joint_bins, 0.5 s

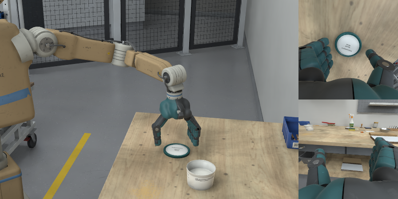R joints 14 32 71 119 -55 -3, 636 -272 73, 66 75 -7, 75 -66 2, 156, tips 0 -96 181, 43 93 184, 14 93 184, -14 93 184, -43 93 184. L joints 1 74 90 -109 88 -116, 399 623 57, 4 5 -100, -44 -90 -6, 118, tips 0 73 180, 43 -70 184, 14 -70 184, -14 -70 184, -43 -70 184. Torso joints 583. Camera 1555 -369 868, -74 55 -39, 59 81 1

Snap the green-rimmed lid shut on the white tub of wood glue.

128 128 128 128 128 128 255 128 128 128 128 128 128 128 128 128 128 128 128 128 128 128 148 106 104 112 145 111 141 128 115 128 128 142 128 128 142 128 128 142 128 128 142 128 128
